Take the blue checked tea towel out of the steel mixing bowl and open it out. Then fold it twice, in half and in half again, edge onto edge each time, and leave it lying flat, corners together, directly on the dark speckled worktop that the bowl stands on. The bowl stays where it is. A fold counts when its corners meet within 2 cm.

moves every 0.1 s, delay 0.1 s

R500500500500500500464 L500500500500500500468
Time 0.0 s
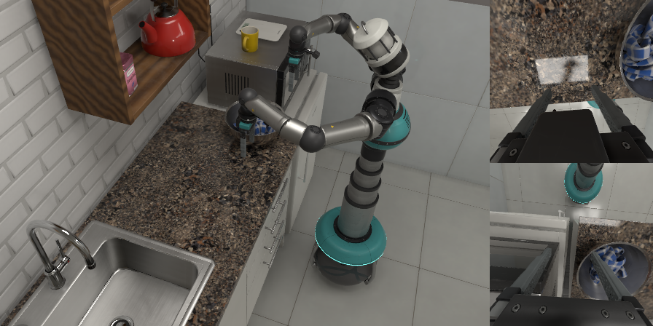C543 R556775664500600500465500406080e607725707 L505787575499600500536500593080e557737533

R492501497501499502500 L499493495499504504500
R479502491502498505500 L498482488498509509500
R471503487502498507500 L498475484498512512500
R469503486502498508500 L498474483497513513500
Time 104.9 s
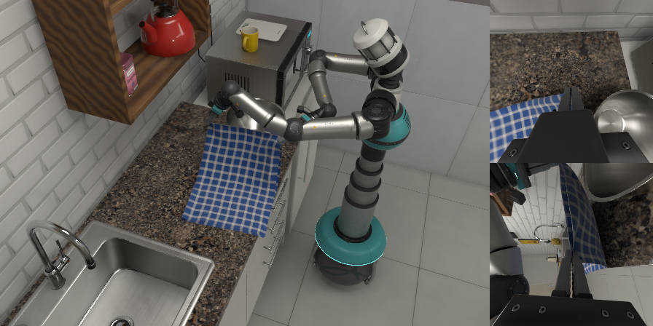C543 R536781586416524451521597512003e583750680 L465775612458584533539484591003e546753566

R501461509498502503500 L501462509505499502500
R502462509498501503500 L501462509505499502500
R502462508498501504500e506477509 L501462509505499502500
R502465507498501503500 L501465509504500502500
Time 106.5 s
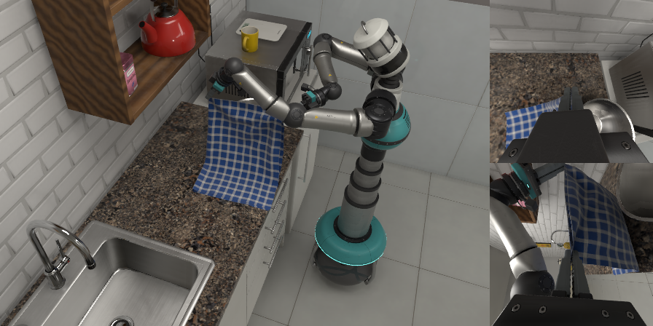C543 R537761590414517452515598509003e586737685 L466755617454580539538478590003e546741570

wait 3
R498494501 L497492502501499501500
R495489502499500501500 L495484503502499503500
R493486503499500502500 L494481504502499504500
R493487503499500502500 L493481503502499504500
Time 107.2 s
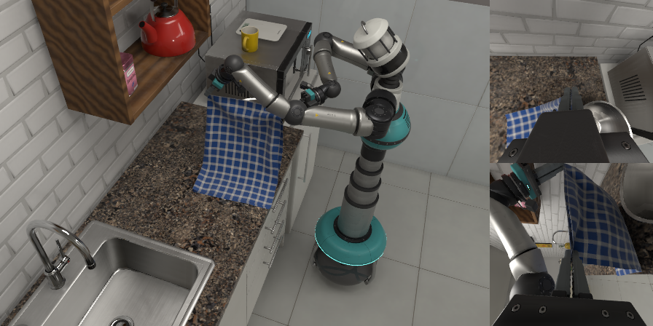C543 R535757591414516452514599508003e587735686 L464750618451578540538477590003e547738572

R493487503 L493481504501499504500
R494488502499500501500 L494483503501499503500
R497492502 L496489502501500502500
hold
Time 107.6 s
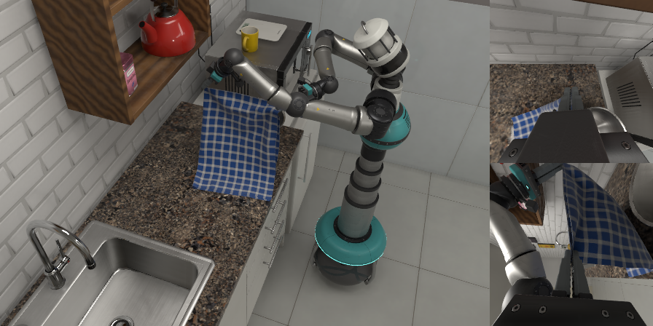C543 R532752592413514452512599507003e588733687 L462743619448575541538477590003e548732575

hold
hold
hold
hold
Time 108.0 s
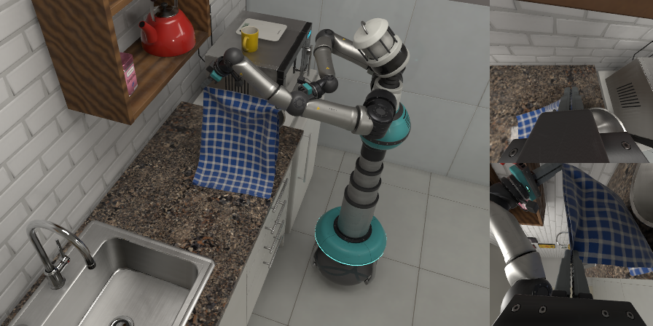C543 R532752592413514452512599507003e588733688 L462743619448575541538477590003e548732575

hold
hold
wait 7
R502513500500499500500 L499515494500499500500
R505526500501498499500 L498530487500498500500
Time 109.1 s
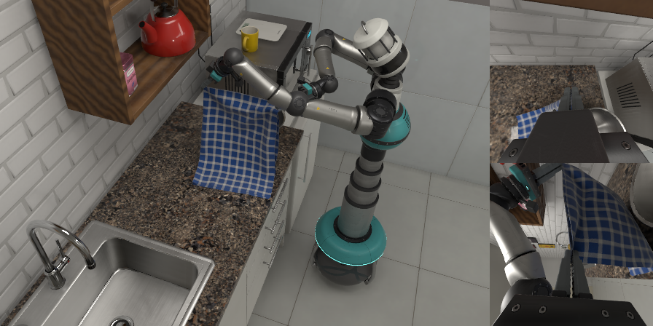C543 R532752592413514452512599507003e588735688 L462744619448575541538477590003e547735573

R505532499501498498500e498516502 L496538482500498499500
R505532499501498498500 L497537484500498499500
R505533498502498498500 L498537486500498499500e499525480
R502535497502497497500 L496537487500497500500
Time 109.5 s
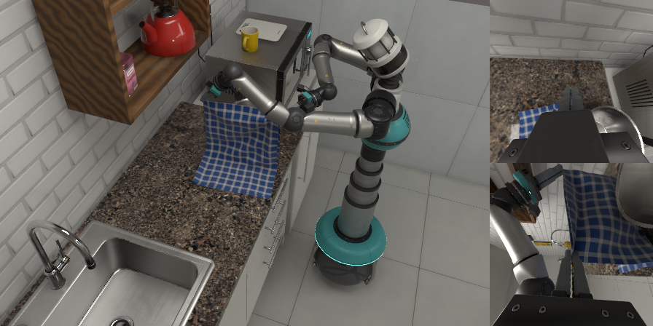C543 R534766592415517449515598509003e587743688 L461760612447576539535478591003e546748564

R500536493502497496500 L495538486500497500500
R499536491502497496500 L496537485500497500500
R498534485503496497500 L495534481500497501500
R497532480503495496500 L493532477500497501500
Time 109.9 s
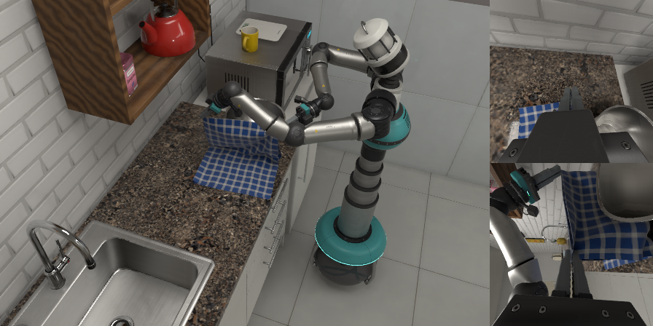C543 R534782589419523446519597513003e585751685 L460775606446576536531478592003e548758557

R496530478503495496500e492507481 L492530476500497500500
R495527477503495496500e492505479 L493528476
R495526477503495495500 L493527476499498501500
R495524478503495495500 L493523477
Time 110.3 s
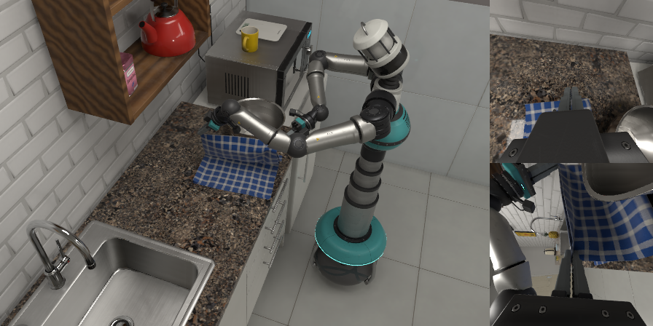C543 R531794579424530442523595519003e582755677 L457788596445576534528478593003e550764552

R497516486 L496516486
R500506495501498499500
R501500500 L500500500499499500500
hold
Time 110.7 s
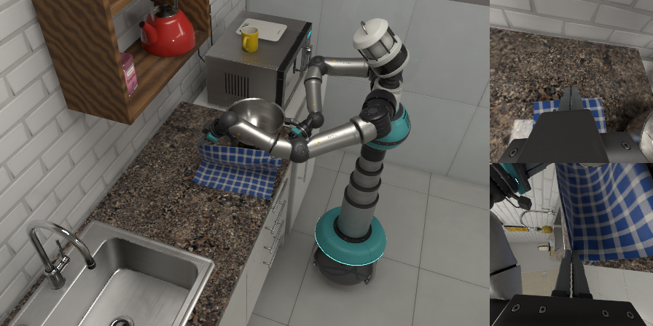C543 R530799575428534439526594522003e581756674 L455793591444576533527479594003e551765551

hold
hold
R499499496 L499499497
R497498491501499499500 L498498493
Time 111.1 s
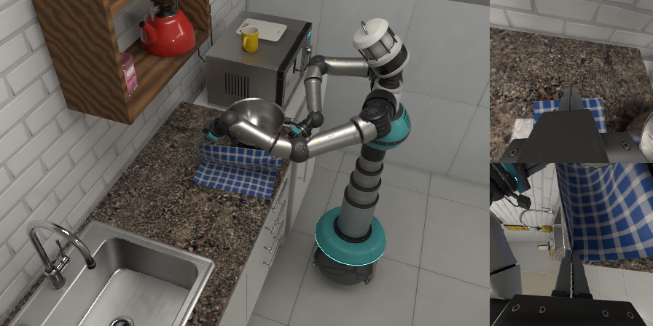C543 R530799574428534439526594522003e581756673 L455793591444576532527480594003e551765551

R496497489501498499500 L497498491
R496496490501497499500 L497498492
hold
hold
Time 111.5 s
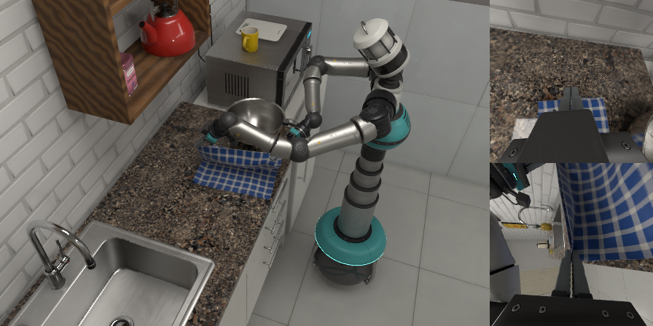C543 R529798570431536437526593524003e580754670 L454792587444576532527479594003e551764550

hold
hold
hold
R498502493501499499500 L499502495
R496505487502498498500 L499505490
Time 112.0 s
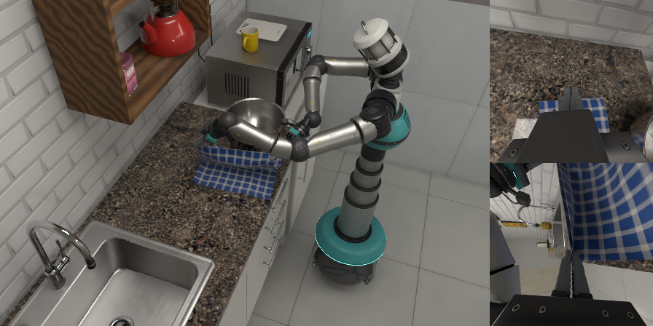C543 R528798569431536437527593525003e580753669 L454793587444576532527480594003e551764550

R496511485502497498500 L497512485500499501500
R497518488502497498500 L496518484
R498522489502498498500 L496521484499499501500
R497522488502498498500 L496521484499499502500
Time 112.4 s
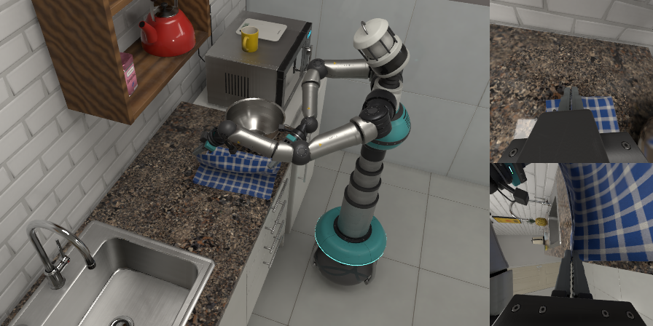C543 R527805563435540436528592528003e579756663 L453799580443576531526481595003e552767548

R497522489502498498500 L497522484499499501500
R498521490502498498500 L497522485499499501500
R498519492502499498500 L497521488498499501500
R498517493502499498500 L497520488498499501500
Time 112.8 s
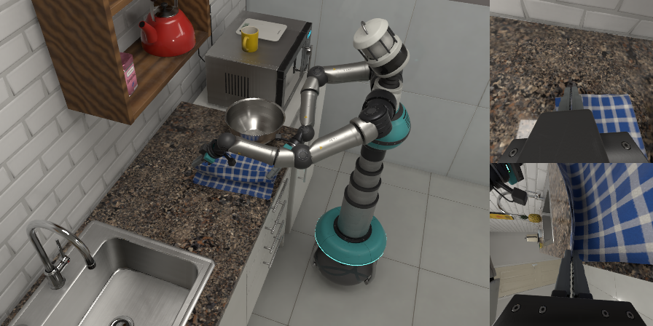C543 R526814559437544435530590532003e579761658 L451809574441575529525483595003e553770547

R499515494502499498500 L497518489499499501500
R499513496502499498500e500498491 L497517490500498501500
R500508497 L499511494500499501500
hold
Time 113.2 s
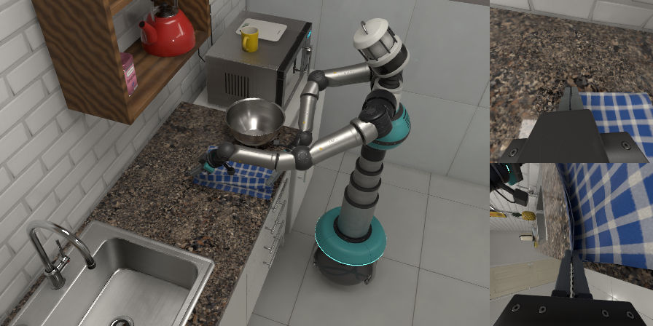C543 R525820557440547435532588534003e579762654 L450815570439575528524484596003e554772547

hold
hold
hold
R501490505500500501500 L501489507500501499500
R503480510498501502500 L503477515
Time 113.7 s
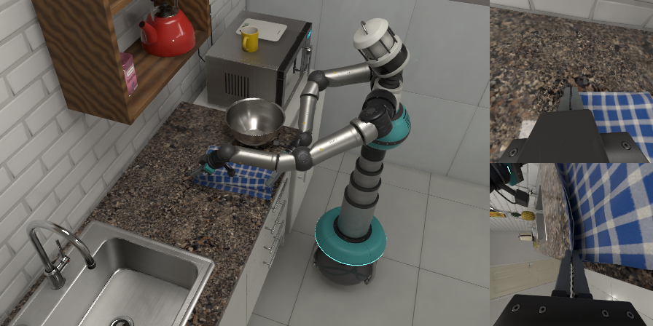C543 R525819557440547435532588534003e579761655 L450815570440575528524484596003e554772547

R504474516497503503500 L505470521501502498500
R505472518497503503500 L506469522502502498500
R506470522496504504500 L506467526502502498500
R506468525496505504500 L507466528502501498500e494486505
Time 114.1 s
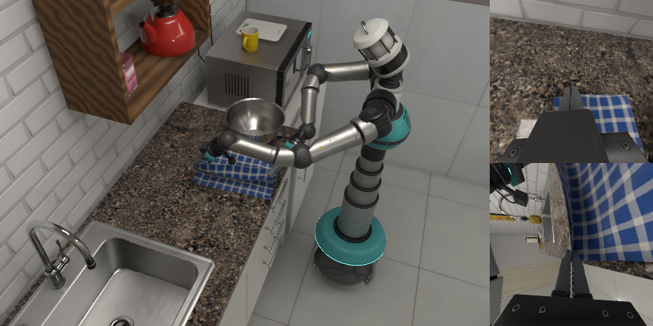C543 R527808564435541436529591529003e579756665 L453802579442576531526482595003e552768548

R507466527495506505500 L507465529502501498500e495484506
R507466528495506506500 L507465528502502499500
R507465528495507506500 L507465530502502499500
R507465527495507506500e507490521 L507465531501502499500
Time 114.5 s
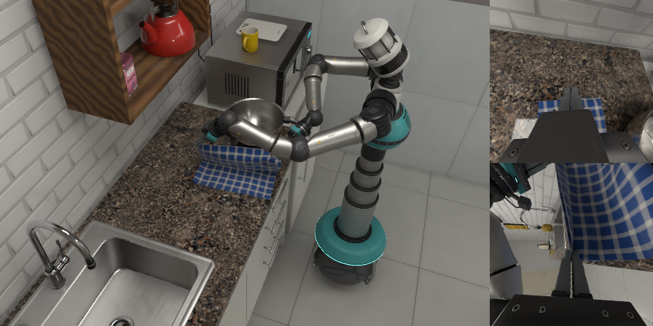C543 R530793576427532440524595521003e582753678 L456787591444576534528478594003e550761552

R507466524496506505500 L508465530500503500500
R506465523497506505500 L507465529500503500500
R506465522497505504500 L507464529500503500500
R506470520497504504500 L507469527500503500500
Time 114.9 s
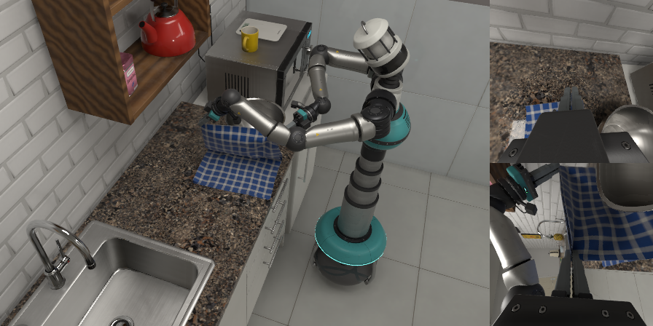C543 R533778587419523446519597513003e585747686 L459772604446576536531478592003e547753560

R503492511499502502500 L503492513
R500516501501500499500e499507498 L498517497500499500500
R498529492502498497500 L495530486501497500500
R497530488502497497500 L495530483501497501500
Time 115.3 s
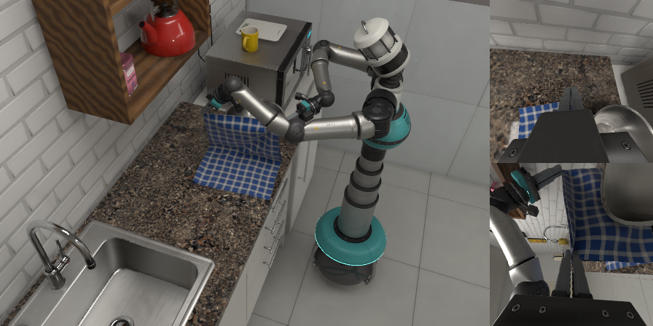C543 R534777590418522447518598512003e586748687 L460771608447576537532478592003e547755559

R497529484502497496500 L495529481500498501500
R496528480502496496500 L494528478500498500500
R495526478503495496500 L494526477500498500500
R495524479503495496500 L494524479499498501500
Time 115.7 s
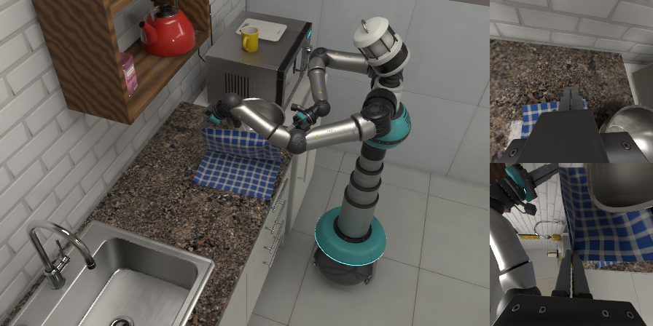C543 R532790583422528443522596516003e583754681 L458784599445576535529478593003e549762554

R495520481503495496500 L495521480
R496517482503496496500e494499483 L495518482499499500500
R497511485502497498500e495497486 L496511485
R497505488501497499500 L497505489
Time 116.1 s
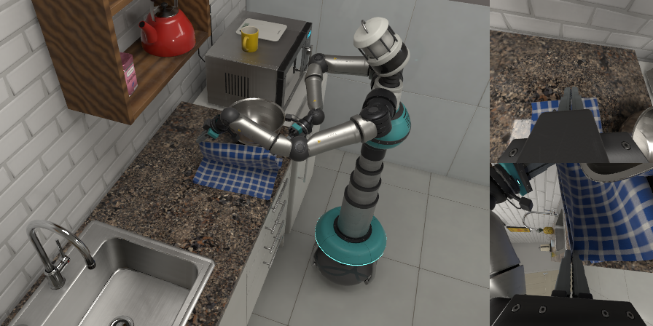C543 R530798574428534440526594522003e581755673 L455793590444576533527479594003e551765551

R497501490501497499500 L498501492
R498500491501498499500 L498500494
L499500496
R500499498
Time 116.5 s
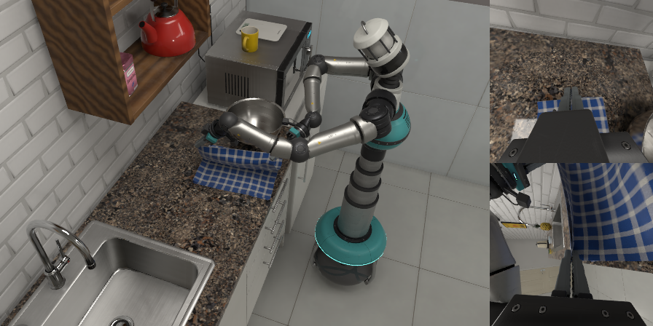C543 R529798570430536438526593524003e580754670 L455793588444576533527479594003e551765550

hold
L500500500
hold
hold
R499508497501499499500 L498508493500499501500
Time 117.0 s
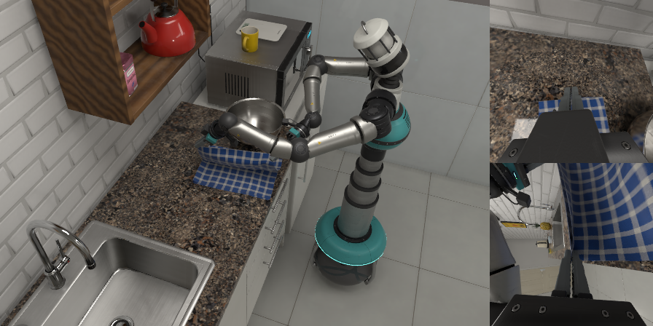C543 R529798570430536438526593524003e580753670 L455793587444576533527479594003e551765550

R497516492502497498500 L497516487499498502500
R497519489502497498500 L496520483
R497519490502497498500 L496520483499499501500
R497520490502497497500 L497521484499499501500
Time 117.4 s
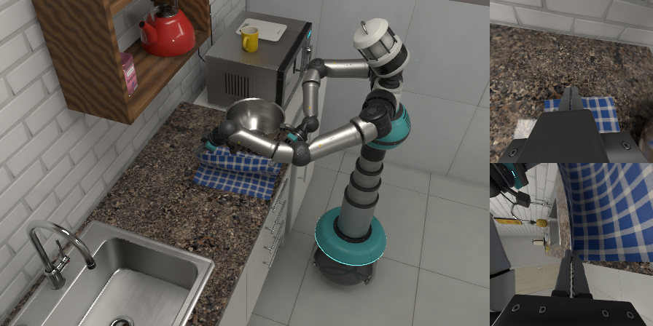C543 R528806566434539436528592528003e580757666 L453800581442575531526481595003e552768548

R497520489503497497500 L496522484499499501500
R498520490503498497500 L496522484499499501500
R498520491503498497500 L497522485499499501500
R498519491 L497521487499499501500
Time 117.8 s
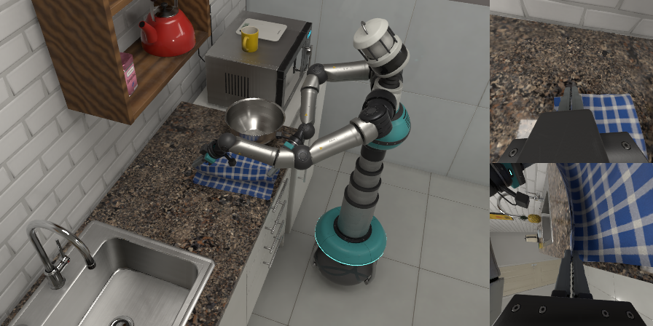C543 R527814562438545435531589532003e579760660 L452810574441575529525483595003e554771547

R498518492502499498500 L497520488499499501500
R499511496 L498512493499499501500
R500503499
hold
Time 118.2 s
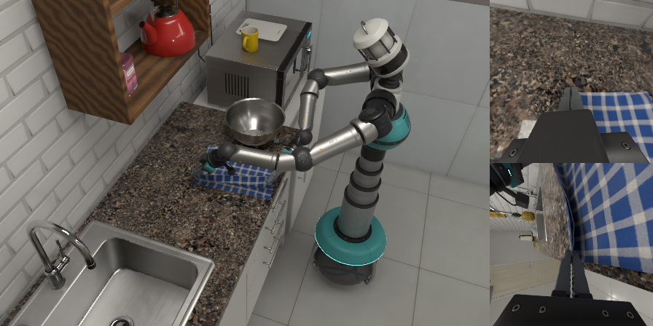C543 R526819560440547435532588534003e579762657 L451815571439575527524484596003e554773547

hold
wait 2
R499500498
R499500496501500500500
R499501495501500499500
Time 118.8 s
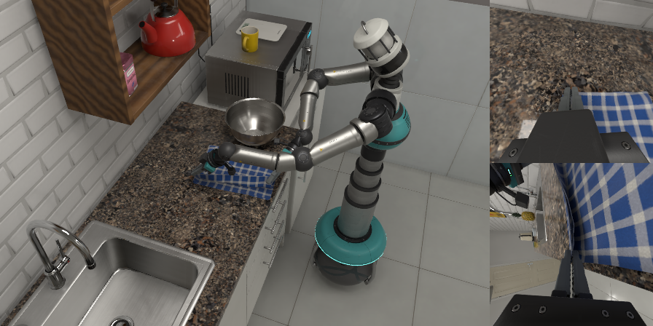C543 R526819559440547435532588534003e579762656 L451815571439575527524484596003e554773547

R498500496501500499500
R499500496
R499501496
hold
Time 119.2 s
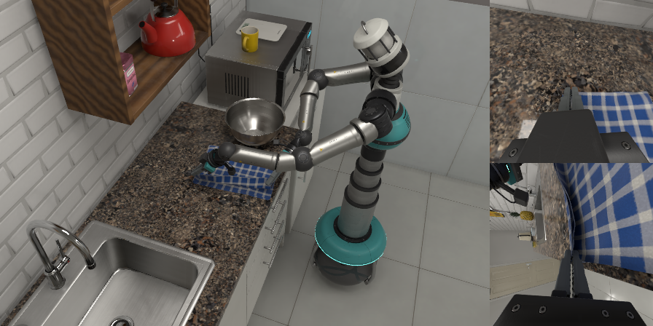C543 R525819557440548436533588535003e579761654 L451815571439575527524484596003e554773547

hold
hold
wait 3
Le499494496
Le499490493
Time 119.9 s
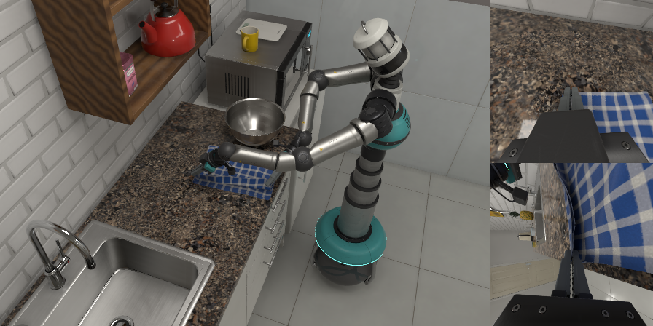C543 R525820557440548436533588535003e579761653 L451815571439575527524484596003e554772546

L499499499e499489494
Le499490495
Le500489495
L500499500e499490496
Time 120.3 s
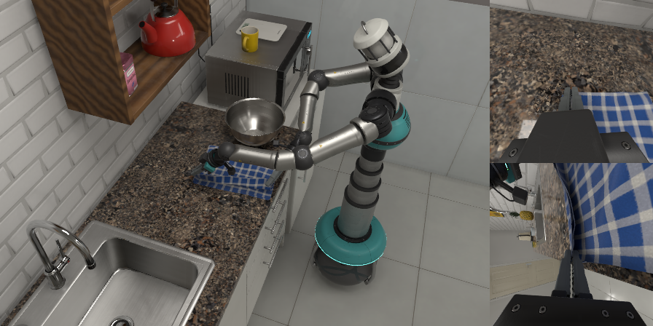C543 R525820557440548436533588535003e579761653 L451815571440575527524484596003e553767544

L499498500e499490498
Le499489498
Le500489498
L500500500500500501500e499490497
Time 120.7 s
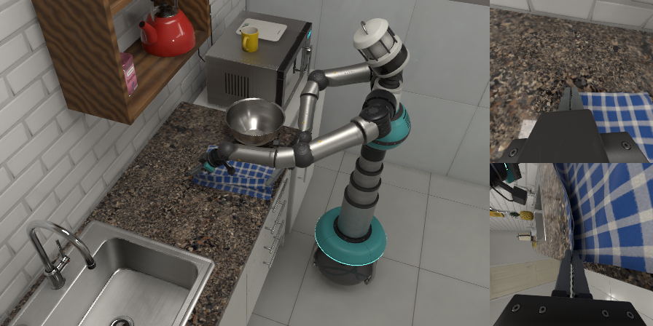C543 R525820557440548436533588535003e579761653 L451815571440575527524484596003e553763543

L500499500e499489497
Le498490499
hold
L500500500e498494501
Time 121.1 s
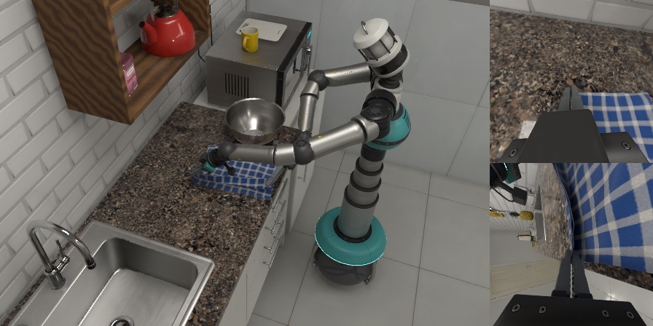C543 R525820557440548436533588535003e579761653 L451815571439574527524484596003e552759542

hold
hold
hold
hold
R504485510499502501500e499491513 L503484511500501499500
